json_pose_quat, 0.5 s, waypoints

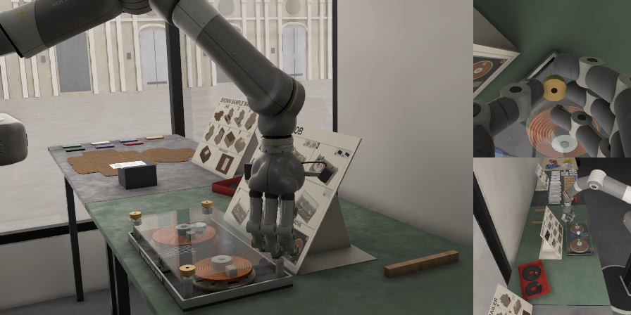R 544 -390 935, 0 0 -100, -81 -59 0, 21, tips 0 -21 175, 30 9 174, 0 23 179, -30 9 174. Base. Camera -5 -1200 1292, 49 85 -19, 86 -50 -4
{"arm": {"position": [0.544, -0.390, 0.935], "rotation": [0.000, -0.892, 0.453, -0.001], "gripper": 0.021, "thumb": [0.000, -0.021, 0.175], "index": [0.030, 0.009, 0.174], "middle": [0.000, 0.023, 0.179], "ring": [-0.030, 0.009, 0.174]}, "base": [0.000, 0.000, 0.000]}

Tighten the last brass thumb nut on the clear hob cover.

{"arm": {"position": [0.543, -0.391, 0.935], "rotation": [-0.002, -0.516, 0.857, -0.001], "gripper": 0.006, "thumb": [0.000, -0.005, 0.168], "middle": [0.000, 0.006, 0.173]}}
